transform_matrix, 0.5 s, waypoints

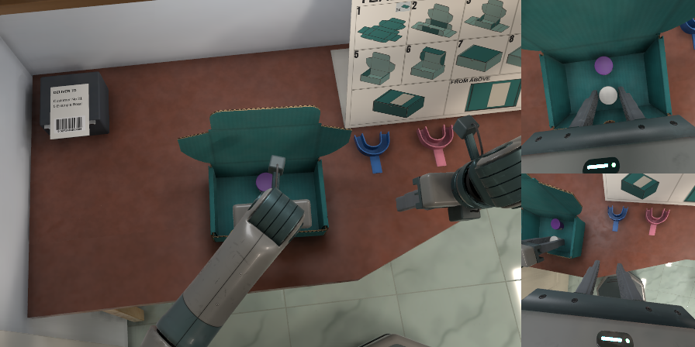R 487 -73 156, 21 13 -97, -31 -93 -19, 40. L 605 150 27, 26 -10 -96, -35 -94 0, 49. Base. Camera 360 283 1072, 30 -14 -94, -42 -91 0
right matrix: 0.926 -0.315 0.207 0.487 -0.344 -0.930 0.126 -0.073 0.153 -0.188 -0.970 0.156; gripper: 0.040
left matrix: 0.902 -0.348 0.256 0.605 -0.334 -0.937 -0.098 0.150 0.274 0.002 -0.962 0.027; gripper: 0.049
base: 0.000 0.000 0.000

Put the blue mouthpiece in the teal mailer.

right matrix: 0.950 -0.310 0.018 0.603 -0.311 -0.950 0.018 -0.097 0.011 -0.023 -1.000 0.094; gripper: 0.044
left matrix: 0.906 -0.355 0.231 0.600 -0.337 -0.934 -0.116 0.192 0.257 0.027 -0.966 0.122
